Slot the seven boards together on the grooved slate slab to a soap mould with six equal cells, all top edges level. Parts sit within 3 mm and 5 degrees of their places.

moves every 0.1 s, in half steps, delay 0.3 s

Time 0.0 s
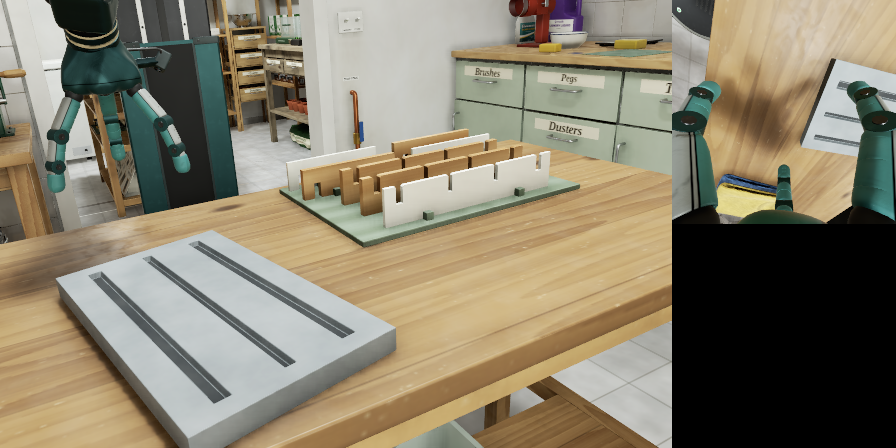C521 R425540423500600500537500407148t500416653i573542653m427542653e424458468

hold
R506502499500496500500t500506500i495497500m505497500
R520504499497492499500t500512500i490494500m510494500
R533504498496486497500t500511500i490494500m510494500
R545506499494480497500t500508500i491495500m509495500
R557506501493474495500t500506500i491495500m509495500
R571506505491468496500t500505500i491495500m509495500
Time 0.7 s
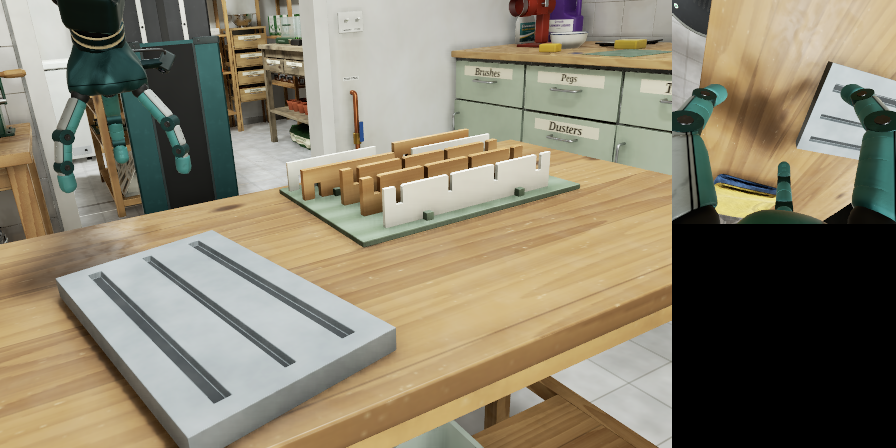C521 R428541423501600499543498410129t500427653i563537653m437537653e427459469

R579506508490464494500t500506500i491495500m509495500
R583506510490462494500t500507500i491495500m509495500
R584504514492462493500t500508500i490494500m510494500
R583502519493462495500t500508500i490494500m510494500
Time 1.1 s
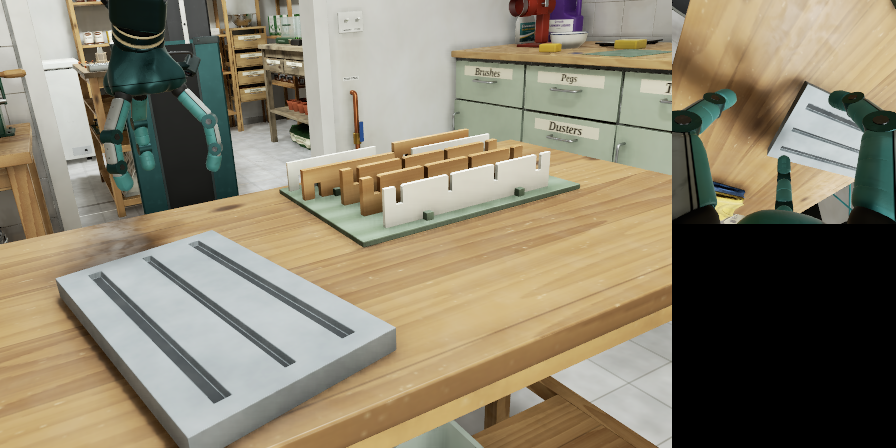C521 R443542424505600493562491422108t500434653i553530653m447530653e434465475

R579500526493464495500t500508500i490494500m510494500
R578502531493464495500t500508500i490494500m510494500
R573502538493462495500t500508500i490494500m510494500
R570500542493462495500t500510500i495497500m505497500
